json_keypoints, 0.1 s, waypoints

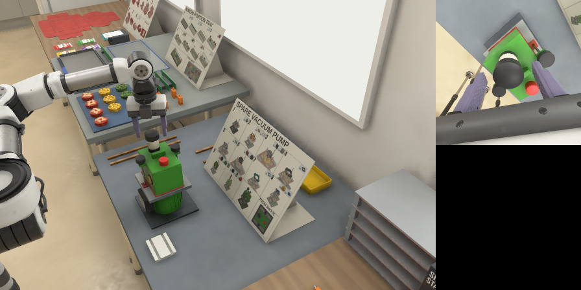R 629 302 281, 0 0 -100, 90 -44 0, 70. Base. Camera 371 -660 953, 36 71 -60, 88 -47 -3
{"arm": {"points": [628.7, 301.6, 401.0, 588.7, 321.3, 280.9, 669.5, 282.2, 281.1]}, "base": [0.0, 0.0, 0.000]}

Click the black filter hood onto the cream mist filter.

{"arm": {"points": [629.1, 302.0, 414.0, 588.9, 321.8, 294.0, 669.3, 281.7, 294.1]}, "base": [0.4, 0.4, 0.000]}
